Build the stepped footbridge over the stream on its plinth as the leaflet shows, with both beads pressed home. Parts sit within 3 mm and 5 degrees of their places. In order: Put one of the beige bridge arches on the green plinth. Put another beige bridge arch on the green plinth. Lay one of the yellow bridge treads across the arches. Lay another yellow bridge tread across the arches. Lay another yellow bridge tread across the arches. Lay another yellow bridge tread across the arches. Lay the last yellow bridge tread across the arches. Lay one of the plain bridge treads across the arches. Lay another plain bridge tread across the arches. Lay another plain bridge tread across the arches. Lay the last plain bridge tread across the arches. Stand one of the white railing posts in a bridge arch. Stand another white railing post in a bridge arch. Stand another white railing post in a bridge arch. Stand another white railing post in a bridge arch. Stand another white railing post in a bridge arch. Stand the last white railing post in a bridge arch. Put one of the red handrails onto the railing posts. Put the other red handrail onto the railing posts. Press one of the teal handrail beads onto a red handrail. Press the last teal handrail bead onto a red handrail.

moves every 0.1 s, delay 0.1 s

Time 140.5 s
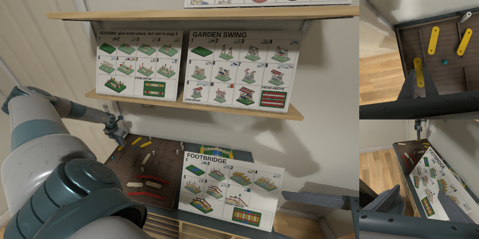C535 R567597283447571547567500574113e645595193 L399670412503599513597501474021e377544342 E542536

L550484463
L555488462
L559490465
L561492467
L564493471500499499500
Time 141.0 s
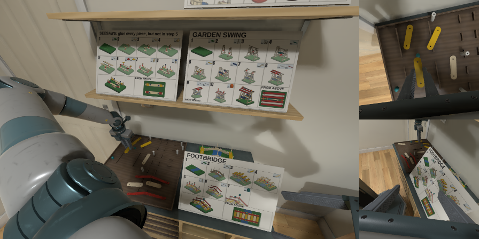C535 R566598283447571547567500574113e645595194 L419664398503599513597501474021e377540341 E542536

L566495474
L566496476500498500500
L565497478
L565497479
L566496479499499500500
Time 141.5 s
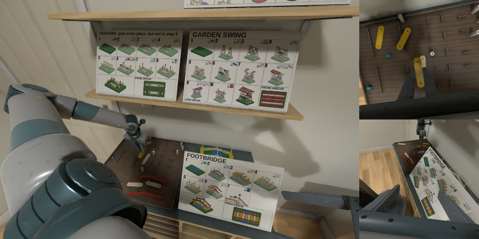C535 R566598283447571547567500574113e645595194 L443663389503599513597501476021e380548345 E542536

L567495482
L569495486
L569496491500499500500e540549527
L569497494
L568497497
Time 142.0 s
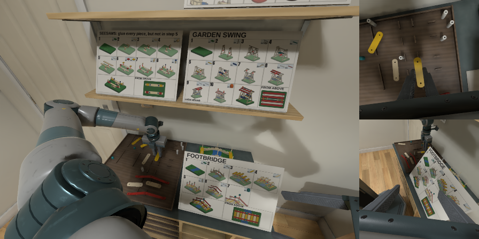C535 R566598283447571547567500574113e645595194 L470662382502599512597500477021e390566354 E542536

L568497497
L568496497501500499500
L568496495
L567496492
L567497488
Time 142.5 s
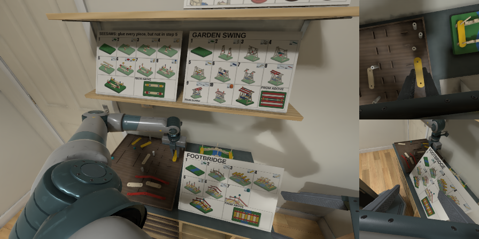C535 R566598283447571547567500574113e645596194 L500661381503599512597500477021e416586365 E542536

L567498485
L567498484e568524512
L566498484
L567497484
L567497484
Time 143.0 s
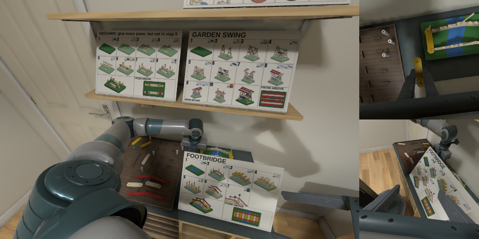C535 R566597283447571547567500574113e645595194 L526660375503599513597500477021e442596369 E542536

L568497483
L568498484
L568499485
L562500487
L553499490
